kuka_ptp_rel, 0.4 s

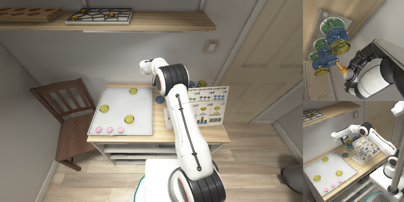R joints -16 51 72 -91 72 -35, 793 -53 219, 8 -99 -7, 66 11 -74, 28, tips 21 38 177, 34 86 178, 9 88 178, -14 60 83, -31 58 75. Torso joints 586. Base. Head 0 50. Camera 19 157 828, 64 0 -77, 0 -100 0

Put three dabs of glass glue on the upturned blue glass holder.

PTP_REL {A1 -5.70, A2 -0.55, A3 3.49, A4 0.64, A5 5.88, A6 -13.08}
GRIP(12.4)
